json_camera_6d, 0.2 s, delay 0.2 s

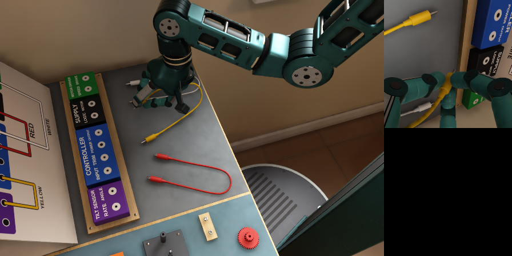R -116 -65 823, -60 46 66, -79 -47 -39, 7, tips 0 -13 152, 11 6 151, -9 5 151. Base. Camera 757, 6 -52 -85
{"arm": {"position": [-0.116, -0.065, 0.823], "rotation": [-0.131, 0.751, -0.647, -0.791, -0.473, -0.388], "gripper": 0.007, "thumb": [0.000, -0.013, 0.152], "index": [0.011, 0.006, 0.151], "middle": [-0.009, 0.005, 0.151]}, "base": [0.000, 0.000, 0.000]}

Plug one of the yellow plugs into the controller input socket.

{"arm": {"position": [-0.097, -0.091, 0.760], "rotation": [0.347, 0.914, -0.212, -0.628, 0.058, -0.776], "gripper": 0.000, "thumb": [0.000, 0.006, 0.141], "index": [-0.006, -0.005, 0.139], "middle": [0.011, -0.009, 0.136]}, "base": [0.000, 0.000, 0.000]}
